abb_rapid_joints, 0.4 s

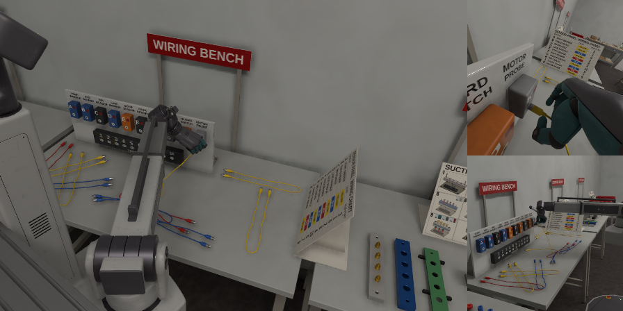R joints -39 92 174 -42 -89 118, 674 332 176, 35 11 -93, 30 -96 0, 10, tips 18 28 104, 18 68 106, 6 36 87, -9 31 78, -18 32 70. Torso joints 680. Base. Camera -271 -493 1047, 68 45 -58, 59 -81 6
MoveAbsJ [-38.9,92.4,174.5,-41.7,-89.2,118.2], vmax, fine, tool0;
g_MoveTo 9.8;
Set_thumb [17.7,27.5,104.2];
Set_index [17.5,68.1,105.5];
Set_middle [6.1,36.5,86.6];
Set_ring [-8.5,31.5,78.3];
Set_little [-18.0,32.4,70.1];
Set_torso [680.0];
Set_base [0.0,0.0,0.0];

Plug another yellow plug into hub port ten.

MoveAbsJ [-36.7,96.2,144.5,-36.8,-88.2,105.2], vmax, fine, tool0;
g_MoveTo 9.6;
Set_thumb [17.8,27.4,104.2];
Set_index [17.5,67.7,105.4];
Set_middle [6.0,36.5,86.6];
Set_ring [-8.5,31.3,77.7];
Set_little [-17.8,32.7,70.8];
Set_base [0.1,0.0,0.0];
